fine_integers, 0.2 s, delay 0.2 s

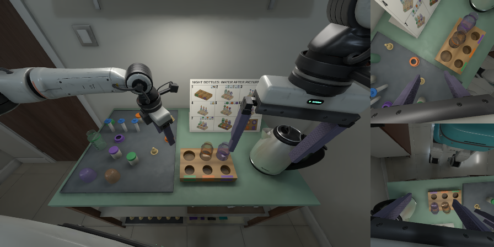R 350 -127 309, 0 0 -100, 0 100 0, 128. L 459 164 166, 14 -11 -98, -62 -78 0, 74. Base. Head 12 44. Camera 150 17 557, 70 15 -69, 21 -98 0
35034,-12738,30946,-8,-31399,-34,12800,45872,16401,16629,29014,-10100,2565,7368,0,0,0,2082,7679

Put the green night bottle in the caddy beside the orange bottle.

35027,-12735,30955,-9,-31404,-12,12800,45165,26657,16529,29232,-9695,2565,7368,-1,2,-2,2061,7671
